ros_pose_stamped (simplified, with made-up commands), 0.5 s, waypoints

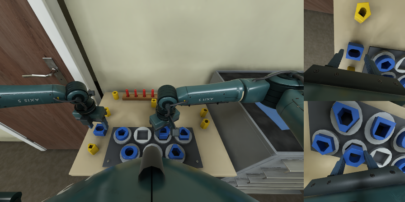R 368 -50 54, 0 -1 -100, -49 87 -1, 54. L 393 247 50, 0 -1 -100, -9 -100 1, 63. Base. Head 0 46. Camera 110 0 510, 70 0 -72, 0 -100 0
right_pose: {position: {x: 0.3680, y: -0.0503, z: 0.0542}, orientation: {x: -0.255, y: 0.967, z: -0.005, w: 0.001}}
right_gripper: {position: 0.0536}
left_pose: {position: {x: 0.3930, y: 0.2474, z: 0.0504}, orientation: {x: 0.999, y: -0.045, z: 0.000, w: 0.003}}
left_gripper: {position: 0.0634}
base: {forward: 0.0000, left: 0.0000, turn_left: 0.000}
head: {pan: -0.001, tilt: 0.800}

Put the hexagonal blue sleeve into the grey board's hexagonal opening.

right_pose: {position: {x: 0.3660, y: -0.0503, z: 0.0452}, orientation: {x: -0.255, y: 0.967, z: -0.001, w: 0.002}}
right_gripper: {position: 0.0437}
left_pose: {position: {x: 0.3930, y: 0.2472, z: 0.0505}, orientation: {x: 0.999, y: -0.045, z: 0.000, w: 0.003}}
base: {forward: -0.0002, left: -0.0002, turn_left: 0.000}
